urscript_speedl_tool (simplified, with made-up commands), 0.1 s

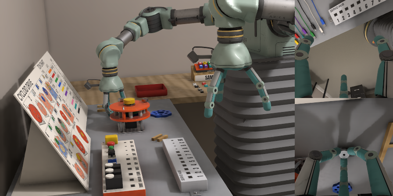R -160 476 1765, 1 100 1, 47 -1 88, 19, tips 0 -17 145, 15 9 146, -15 9 146. L 184 286 1078, 0 100 0, -21 0 98, 142, tips 0 82 147, 71 -41 147, -71 -41 147. Base. Camera 494, -1 23 97, 100 6 0

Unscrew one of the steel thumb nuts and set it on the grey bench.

right: speedl(in_tool([0.000, -0.002, 0.003, 0.04, 0.02, 0.05]), a=5)
right: rq_move(248)
right: set_thumb([0.000, 0.000, 0.000])
right: set_index([0.000, 0.000, 0.000])
right: set_middle([0.000, 0.000, 0.000])
left: speedl(in_tool([0.000, 0.000, 0.000, 0.00, 0.00, 0.00]), a=5)
left: rq_move(0)
left: set_thumb([0.000, 0.000, 0.000])
left: set_index([0.000, 0.000, 0.000])
left: set_middle([0.000, 0.000, 0.000])
set_base([0.000, 0.000, 0.00])
